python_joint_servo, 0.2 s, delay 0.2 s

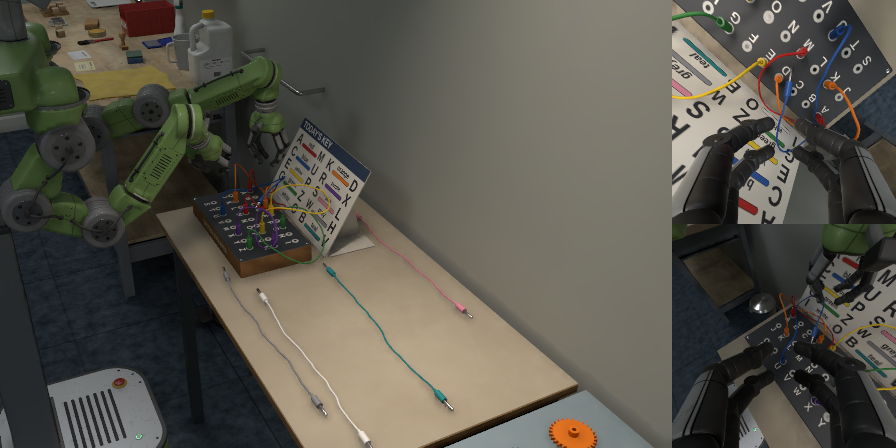R joints 0 -39 88 91 87 -136 109, 454 -58 231, 41 56 -72, 81 -59 0, 21, tips 18 -19 146, 18 19 146, -18 19 146, -18 -19 146. L joints -20 44 53 15 53 -143 28, 634 15 180, 4 5 -100, -69 73 1, 21, tips 18 19 146, 18 -18 147, -18 -18 147, -18 18 146. Torso joints 631. Base. Camera -61 -1792 1051, 39 78 -49, 90 -44 1
right.servo_j([-0.003, -0.673, 1.532, 1.587, 1.516, -2.380, 1.900])
right.gripper.move(0.021)
right.move_thumb(0.018, -0.019, 0.146)
right.move_index(0.018, 0.019, 0.146)
right.move_middle(-0.018, 0.019, 0.146)
right.move_ring(-0.018, -0.019, 0.146)
left.servo_j([-0.343, 0.764, 0.934, 0.254, 0.919, -2.495, 0.489])
left.gripper.move(0.021)
left.move_thumb(0.018, 0.019, 0.146)
left.move_index(0.018, -0.018, 0.147)
left.move_middle(-0.018, -0.018, 0.147)
left.move_ring(-0.018, 0.018, 0.146)
torso.move(0.631)
base.move(0.000, 0.000, 0.000)

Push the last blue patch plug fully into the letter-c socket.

right.servo_j([-0.002, -0.673, 1.554, 1.574, 1.529, -2.395, 1.916])
right.move_middle(-0.018, 0.019, 0.147)
right.move_ring(-0.018, -0.019, 0.147)
left.servo_j([-0.245, 0.857, 0.731, 0.207, 1.302, -2.501, 0.624])
left.move_index(0.018, -0.018, 0.146)
torso.move(0.626)
